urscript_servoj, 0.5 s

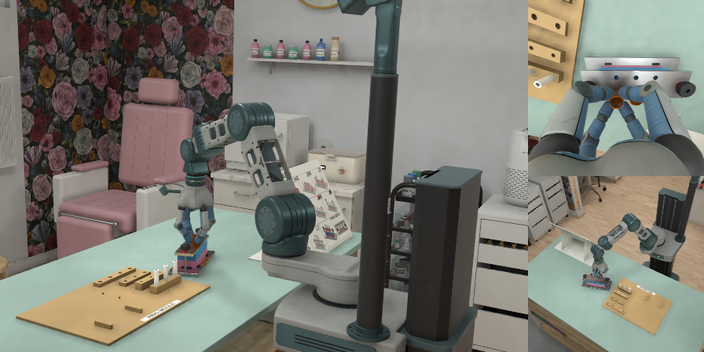R joints -2 25 27 93 0 60 91, 610 -155 950, 0 0 -100, -39 -92 0, 18, tips 0 -18 156, 19 0 156, 0 19 156, -18 0 156. Torso joints 593. Base. Camera -502 1385 1522, 49 -85 -20, -86 -50 3
servoj([-0.0387, 0.4391, 0.4704, 1.6221, -0.0047, 1.0476, 1.5799])
rq_move(227)
set_thumb([0.000, -0.018, 0.156])
set_index([0.019, 0.000, 0.156])
set_middle([0.000, 0.019, 0.156])
set_ring([-0.018, 0.000, 0.156])
set_torso([0.593])
set_base([0.000, 0.000, 0.0000])

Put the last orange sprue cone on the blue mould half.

servoj([-0.0398, 0.4416, 0.4809, 1.6329, -0.0048, 1.0250, 1.5788])
rq_move(248)
set_thumb([0.000, -0.011, 0.152])
set_index([0.006, 0.000, 0.150])
set_middle([0.000, 0.007, 0.150])
set_ring([-0.006, 0.000, 0.150])
set_base([0.000, 0.000, -0.0002])
